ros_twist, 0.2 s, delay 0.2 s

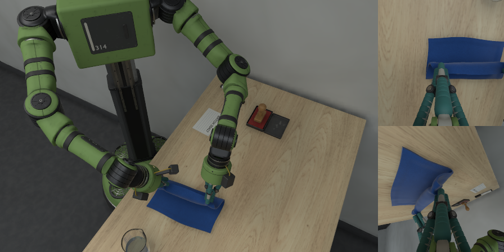R 523 65 69, -22 48 -85, -91 -42 0, 5. L 617 186 68, 30 -24 -92, -18 -96 20, 5. Camera 1007 30 956, -61 15 -78, 26 97 -2

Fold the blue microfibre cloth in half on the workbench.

right_twist: {linear: {x: 0.040, y: -0.030, z: -0.048}, angular: {x: 0.03, y: -0.02, z: -0.01}}
right_gripper: {position: 0.000}
left_twist: {linear: {x: 0.036, y: -0.029, z: -0.049}, angular: {x: 0.06, y: 0.01, z: 0.00}}
left_gripper: {position: 0.000}
